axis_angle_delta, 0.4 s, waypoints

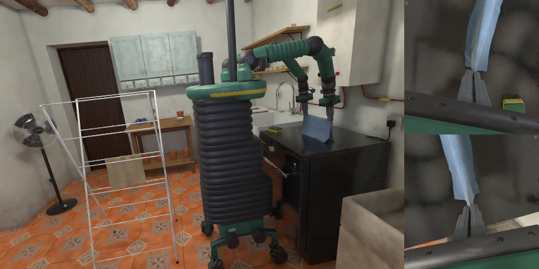R 613 -143 1006, 13 0 -99, 99 1 13, 2. L 611 104 1005, 12 -1 -99, -99 -1 -12, 2. Base. Camera -341 -1262 1340, 10 96 -27, 99 -14 -10

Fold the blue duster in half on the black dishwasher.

right position: -2.1 0.0 0.0; rotation: 0.01 -0.81 -0.59 5.3; gripper: 0.0
left position: -2.2 0.0 0.1; rotation: 0.12 -0.99 0.00 4.4; gripper: 0.1
